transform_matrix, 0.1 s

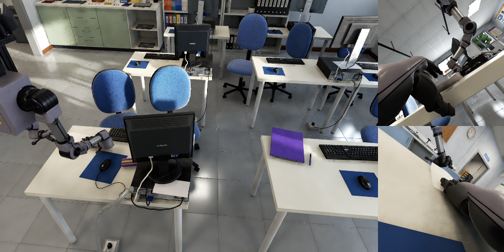R 346 -90 687, 7 39 -92, 16 90 40, 31, tips 55 104 74, 30 144 95, 5 155 100, -20 146 96, -44 122 85. L 309 147 754, 15 -86 -50, -8 49 -87, 83, tips 15 3 125, 25 -96 126, 5 -96 125, -15 -96 122, -37 -91 108. Base. Camera -630 -1153 1979, 73 23 -64, 31 -95 2
right matrix: -0.984 0.161 0.070 0.346 0.176 0.903 0.392 -0.090 0.000 0.398 -0.917 0.687; gripper: 0.031; thumb: 0.055 0.104 0.074; index: 0.030 0.144 0.095; middle: 0.005 0.155 0.100; ring: -0.020 0.146 0.096; little: -0.044 0.122 0.085
left matrix: -0.986 -0.083 0.147 0.309 -0.168 0.489 -0.856 0.147 -0.001 -0.868 -0.496 0.754; gripper: 0.083; thumb: 0.015 0.003 0.125; index: 0.025 -0.096 0.126; middle: 0.005 -0.096 0.125; ring: -0.015 -0.096 0.122; little: -0.037 -0.091 0.108
base: 0.000 0.000 0.000

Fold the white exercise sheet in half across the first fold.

right matrix: -0.984 0.163 0.068 0.344 0.177 0.906 0.385 -0.086 0.002 0.391 -0.920 0.684; gripper: 0.030; index: 0.030 0.143 0.097; middle: 0.005 0.154 0.102; ring: -0.020 0.145 0.097; little: -0.044 0.122 0.086
left matrix: -0.986 -0.085 0.145 0.309 -0.168 0.492 -0.854 0.145 0.002 -0.867 -0.499 0.753; thumb: 0.015 0.002 0.124; ring: -0.016 -0.096 0.122; little: -0.038 -0.094 0.107
